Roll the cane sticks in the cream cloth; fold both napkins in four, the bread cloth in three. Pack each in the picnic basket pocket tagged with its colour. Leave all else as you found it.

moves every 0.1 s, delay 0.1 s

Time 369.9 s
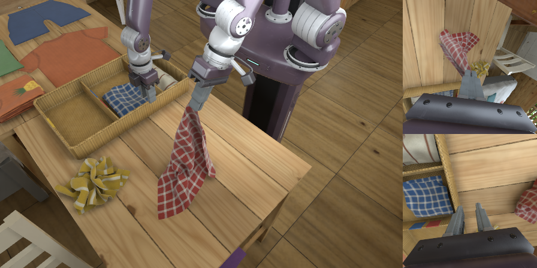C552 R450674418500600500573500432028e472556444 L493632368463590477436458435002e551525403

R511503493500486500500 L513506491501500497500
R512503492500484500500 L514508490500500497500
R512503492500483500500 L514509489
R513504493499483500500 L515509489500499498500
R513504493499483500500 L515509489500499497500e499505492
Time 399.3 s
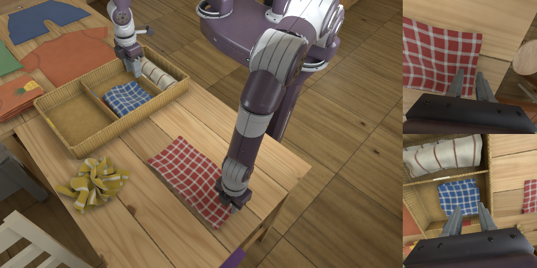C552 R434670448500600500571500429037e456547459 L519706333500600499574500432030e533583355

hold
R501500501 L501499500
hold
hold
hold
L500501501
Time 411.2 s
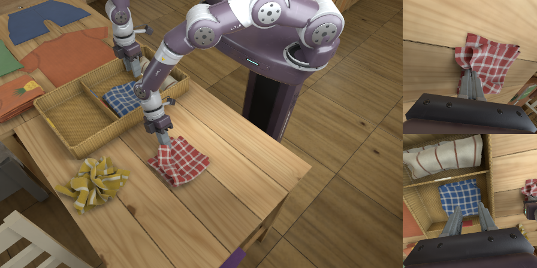C552 R433670448500600500570500429037e455547459 L465706387521591464570460441002e499601412

L501499500500500500505
hold
L501499500500500500508
hold
hold
hold
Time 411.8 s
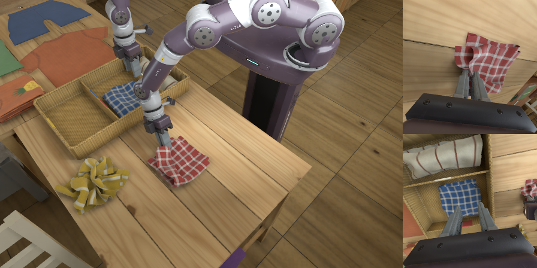C552 R433670448500600500570500429037e455547459 L465706387522591464570460441013e498602412

L501499500500500500509
hold
hold
hold
L500499501500500501504
L498499503
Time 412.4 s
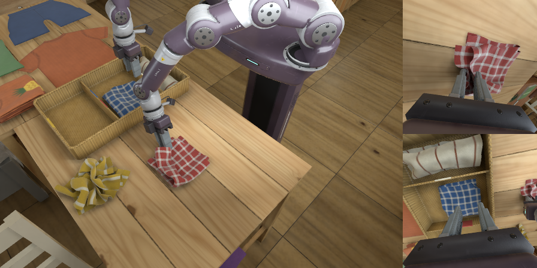C552 R433670448500600500570500429037e455547459 L465706387522591464570460441022e498602412

L496498504500500500500
L493497506
L491496507
L491496507
L491493505500500501500
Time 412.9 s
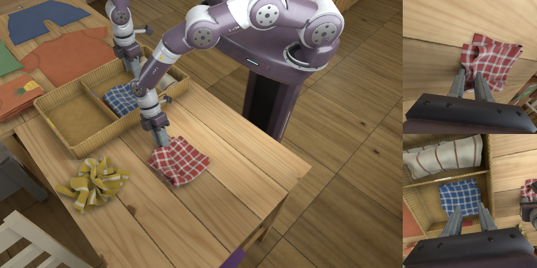C552 R433670448500600500570500429037e455547459 L461705390522591464570460441026e498603413

Re499501500 L493488503501500502500e496490501
Re499501500 L494481502501501504500e496478500
L497475500501501505500
L498471499501501505504
L498469498502500505500
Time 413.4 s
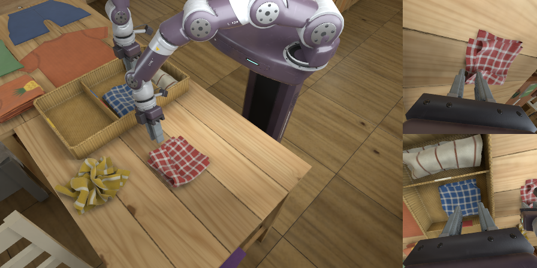C552 R433670448500600500570500429037e455547459 L457698392517592465571464440026e497595414

L498473498501500504500
L498478498501500503500
L499486499501500502500
L501494500500500501500
hold
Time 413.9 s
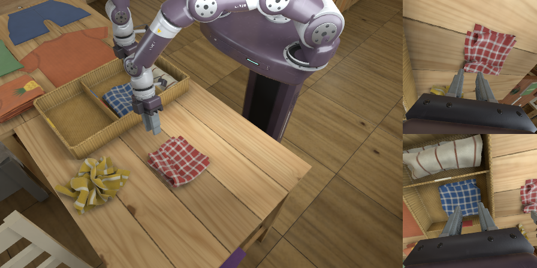C552 R433670448500600500570500429037e455547459 L456686391510594467573471439030e500583413

hold
L501499500
hold
R502499499 L502499499501500500500
R503499496 L504498497503501501500
R505500492 L507496493506501503500
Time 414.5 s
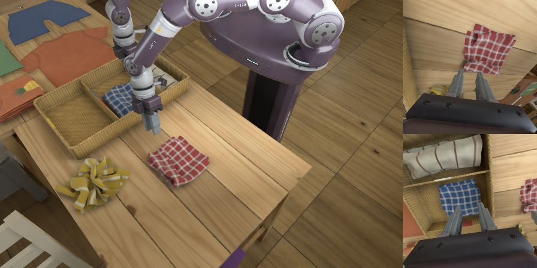C552 R433670448500600500570500429037e455547459 L456685391509594467573471438030e500582413

R509501486500500501500 L512493487507501504500
R513502481 L517490481507502504500
R516503476500500501500 L522488476507502505500
R518504472 L525487472507503506500
R519504470501500501500 L526486470506503507500
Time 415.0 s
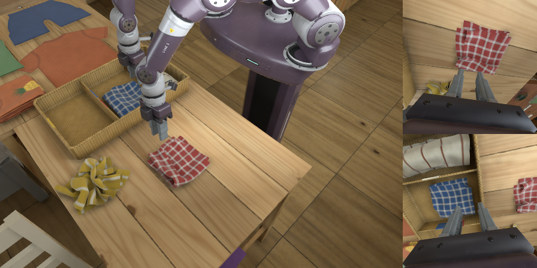C552 R439671438499600501570501429037e458548452 L464681381500598479573485433030e506572404

R519504470 L525486471504503507500
R518504470 L525485472503503506500
R518505470500500500500 L525485472502503505500
R519505470 L524488473502502505500
R520506470500500501500 L522492474501502504500
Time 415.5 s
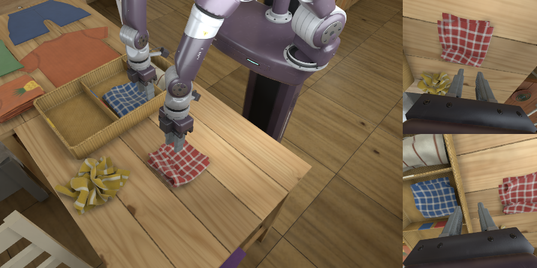C552 R448674422498600503570503429037e465551440 L477674366487598486570499428030e518560392

R520509470 L519495476500501503500
R520512470 L517498477500501503500
R521514470 L516501478
R521515470500500500500 L515503479499500500500
R522515469 L515503480498499499500
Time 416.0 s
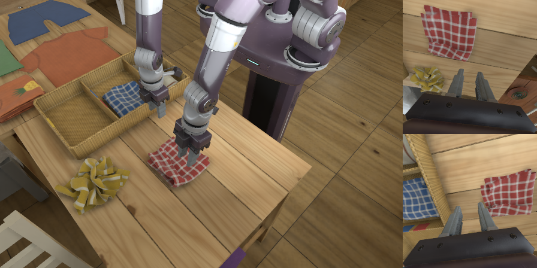C552 R459681406497600504570505429037e474558428 L487673353481597487568504427030e525556383

R521515469 L515503479497499500500
R521515469 L514503479
R521515470499500500500 L514503480498500499500
R522515470 L514502480498499499500
R522515470500500501500 L514502480498499499500
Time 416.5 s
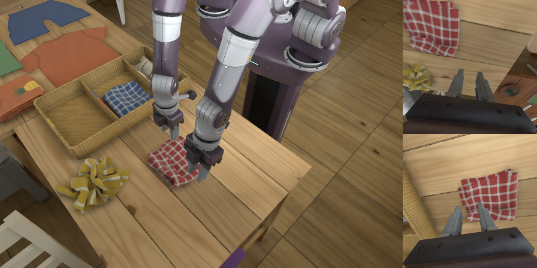C552 R471689390496600504570506428037e482568417 L494675342482597484569501428030e529558376

R522515469 L515502480498499499500
R521515469 L515502480498500499500
R521515470 L515502480498500499500
R521514470 L515503480
R520512473 L513503482499499499500
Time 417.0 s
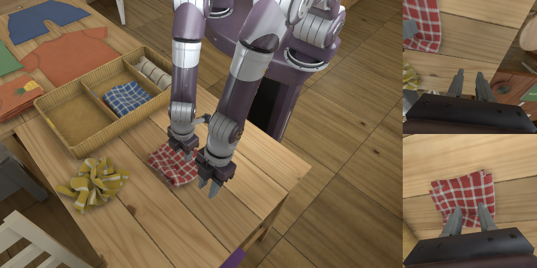C552 R483698373495600505569507428037e492581409 L502677331484597481569498428030e533560370

R516510477 L511501485499499499500
R511508484500500500500 L508500490
R507505490 L505500494499500499500
hold
R501500500 L501499500
